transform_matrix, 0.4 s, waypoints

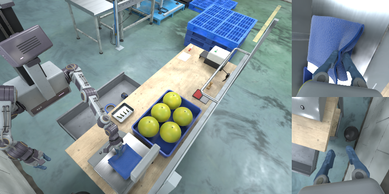R 402 -250 1115, 30 17 -94, 50 -87 1, 28. L 642 58 1037, 48 -21 -85, -87 1 -49, 6. Base. Camera 933 -160 2069, -34 52 -79, 78 63 7
right matrix: 0.811 0.501 0.302 0.402 0.471 -0.866 0.169 -0.250 0.346 0.005 -0.938 1.115; gripper: 0.028
left matrix: -0.108 -0.869 0.483 0.642 -0.978 0.005 -0.208 0.058 0.178 -0.495 -0.850 1.037; gripper: 0.006
base: 0.000 0.000 0.000

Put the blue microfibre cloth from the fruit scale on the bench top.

right matrix: 0.811 0.501 0.302 0.403 0.471 -0.866 0.169 -0.250 0.346 0.006 -0.938 1.115
left matrix: 0.223 -0.847 0.482 0.616 -0.921 -0.345 -0.179 0.049 0.318 -0.404 -0.858 1.174; gripper: 0.004
